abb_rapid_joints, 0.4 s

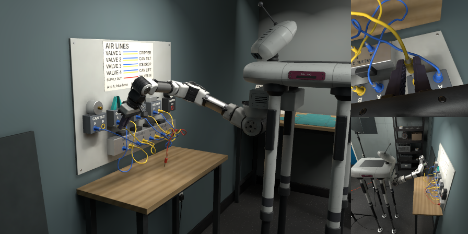R joints 0 112 -83 86 80 -96 84, 734 385 1149, 52 -1 -85, 0 100 -1, 14. Torso joints 661. Base. Camera -270 1587 1491, 50 -84 -19, -86 -51 0
MoveAbsJ [0.4,111.6,-83.3,86.0,79.5,-96.2,83.9], vmax, fine, tool0;
g_MoveTo 13.6;
Set_torso [661.3];
Set_base [0.0,0.0,0.0];

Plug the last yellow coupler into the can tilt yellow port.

MoveAbsJ [-0.4,110.2,-84.9,82.3,77.8,-93.9,81.5], vmax, fine, tool0;
g_MoveTo 1.5;
